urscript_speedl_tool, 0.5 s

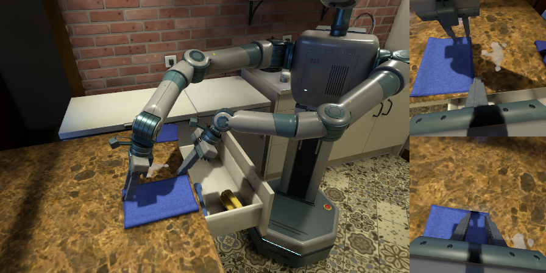R -266 611 598, -36 93 -11, -32 -1 95, 42. L -95 612 698, -61 79 -12, -29 -8 95, 0. Camera 859, -1 55 84, 100 1 0

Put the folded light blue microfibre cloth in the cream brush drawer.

speedl(in_tool([0.017, -0.009, 0.006, 0.05, 0.01, -0.12]), a=5) # right
rq_move(171) # right
speedl(in_tool([-0.001, -0.001, 0.000, 0.00, 0.00, 0.00]), a=5) # left
rq_move(254) # left
